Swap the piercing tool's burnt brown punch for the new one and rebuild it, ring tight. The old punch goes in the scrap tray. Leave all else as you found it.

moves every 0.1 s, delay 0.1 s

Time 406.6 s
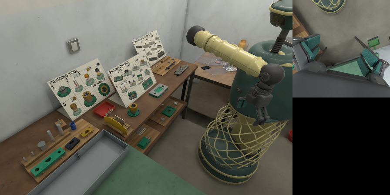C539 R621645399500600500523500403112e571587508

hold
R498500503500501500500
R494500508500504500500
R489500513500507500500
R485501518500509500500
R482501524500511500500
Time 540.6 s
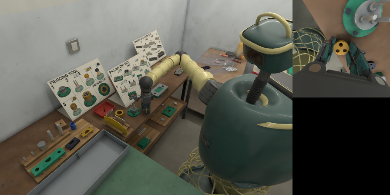C539 R496706473500600500478500598042e567653571

R500483499500502500500
R501481500
R500479500500502500500
R500479499
R500480499501502499500
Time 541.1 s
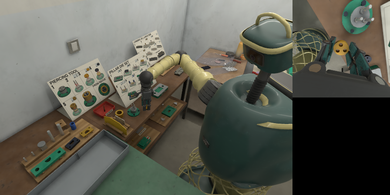C539 R496695473500600499482501598041e566653571

R497480500501502499500
R493482500500502500500
R488487500500502500500
R484492500500502500500
R481496501
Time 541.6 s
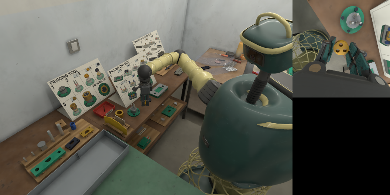C539 R493687473500600500485500599041e562650570

R480499501500502500500
R480499501
R480499501500502501500
R481500501
R482500501500502501500
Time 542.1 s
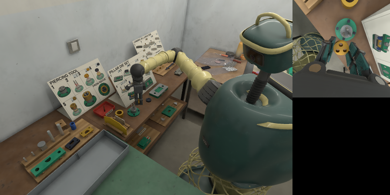C539 R481686474500600500488501599041e554645568

R485501500
R487502500501501500500
R491504500501501500500
R494505500
R498505500
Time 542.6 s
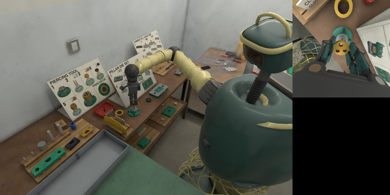C539 R475687475501600500491500600041e550643567

R500505500
hold
R500501499500501500500
hold
hold
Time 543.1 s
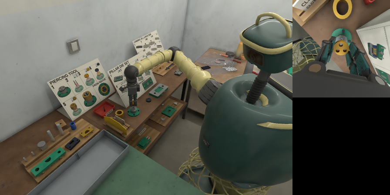C539 R474689475500600500492500600041e550643567

R500500500
R500501500
R500503500
R500505500
R500506500
R500507500
